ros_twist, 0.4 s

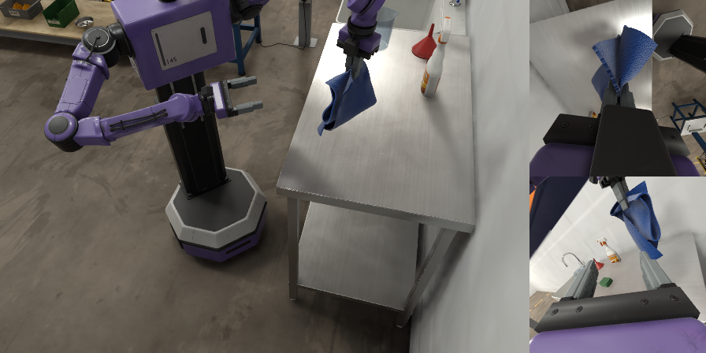R 440 84 1188, 29 96 4, 90 -26 -35, 71. L 584 308 1258, -6 -2 -100, -92 -38 6, 8. Camera 1306 -314 1951, -58 27 -77, 48 88 -5

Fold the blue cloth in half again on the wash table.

right_twist: {linear: {x: -0.088, y: -0.074, z: 0.032}, angular: {x: 0.43, y: 0.25, z: 0.26}}
right_gripper: {position: 0.060}
left_twist: {linear: {x: -0.049, y: -0.097, z: 0.083}, angular: {x: 0.00, y: 0.00, z: -0.66}}
left_gripper: {position: 0.006}
